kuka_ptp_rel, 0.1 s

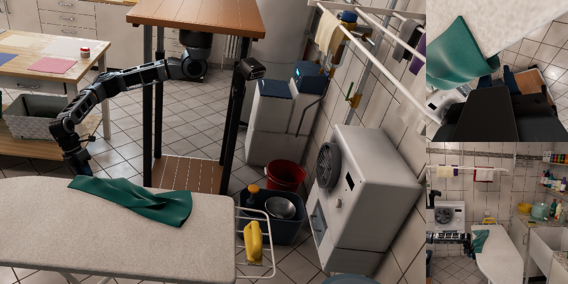R joints 81 73 -87 77 97 -81 19, 796 -354 849, 18 39 -90, -39 -81 -43, 30. Torso joints 301. Camera 1822 78 1769, -83 3 -55, -4 99 11

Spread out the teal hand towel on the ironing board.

; hold
